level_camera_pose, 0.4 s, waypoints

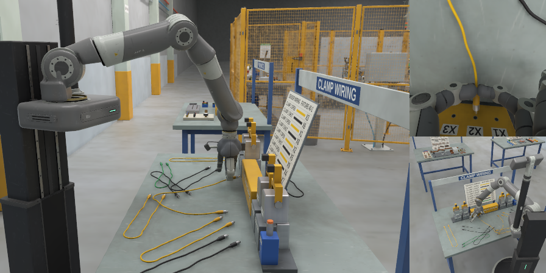R 100 519 1487, 0 100 0, -4 0 100, 0, tips 0 -13 158, 30 114 166, 0 8 160, -30 107 170. Base. Camera 1409, 0 22 97, 100 0 0
R525630622500600500496500600000t500500500i500500500m500500500r500500500 B500500500

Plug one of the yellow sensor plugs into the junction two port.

R528630622t500505497i500496503m500491495r500489506
